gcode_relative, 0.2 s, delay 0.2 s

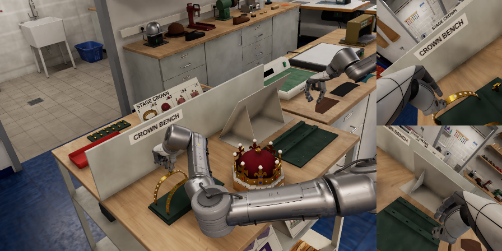R 571 -354 1101, 0 0 -100, 100 0 0, 20, tips 16 33 134, 26 69 136, 7 69 135, -11 44 71. L 790 343 1019, 3 0 -100, -100 0 -3, 2, tips 16 -37 134, 17 -64 135, 7 -47 80, -11 -44 71. Base. Camera -81 898 1797, 68 -53 -50, -66 -74 -11

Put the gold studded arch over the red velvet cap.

T1 G91 G1 X0.0 Y0.0 Z0.0 A0.0 B0.0 C0.0 S19.9
T2 G91 G1 X0.1 Y0.1 Z-10.5 A0.0 B0.0 C0.0 S2.2
